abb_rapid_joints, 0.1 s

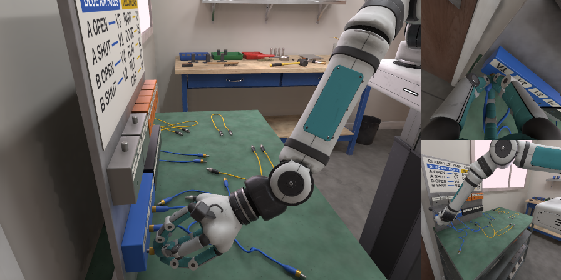R joints -42 72 70 63 -34 69, 746 445 128, 86 10 -50, -4 -96 -27, 7, tips 0 -9 146, 8 -2 147, 4 9 147, -9 13 146, -15 -6 146. Torso joints 850. Base. Camera 662 797 520, 0 -90 -45, -100 -1 1
MoveAbsJ [-41.7,72.0,69.9,63.0,-33.8,68.7], vmax, fine, tool0;
g_MoveTo 7.2;
Set_thumb [0.0,-9.1,145.9];
Set_index [8.4,-2.0,147.0];
Set_middle [4.3,8.8,146.9];
Set_ring [-9.1,13.1,145.9];
Set_little [-14.8,-6.1,145.9];
Set_torso [849.6];
Set_base [0.0,0.0,0.0];

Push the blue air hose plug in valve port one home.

MoveAbsJ [-41.1,72.9,68.2,63.5,-33.0,67.6], vmax, fine, tool0;
g_MoveTo 26.9;
Set_thumb [0.0,17.1,126.2];
Set_index [-27.2,8.6,113.3];
Set_middle [-16.3,-22.0,114.2];
Set_ring [12.0,-16.3,117.3];
Set_little [19.0,6.2,117.3];
Set_base [-0.1,0.0,0.0];
